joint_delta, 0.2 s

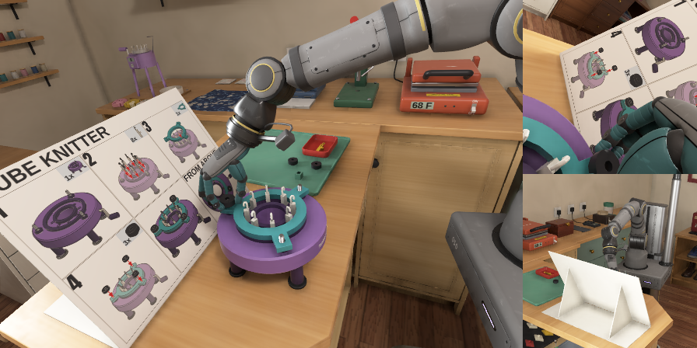R joints -10 27 -15 83 35 42 -49, 597 52 118, -1 -1 -100, 89 45 -1, 20, tips 13 22 104, 18 53 105, 3 56 105. Torso joints 538. Base. Camera 419 448 425, 23 -82 -52, -97 -20 -11

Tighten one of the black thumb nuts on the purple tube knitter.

R273495300551311409975485t501508498i499493498m500495499 B500500500
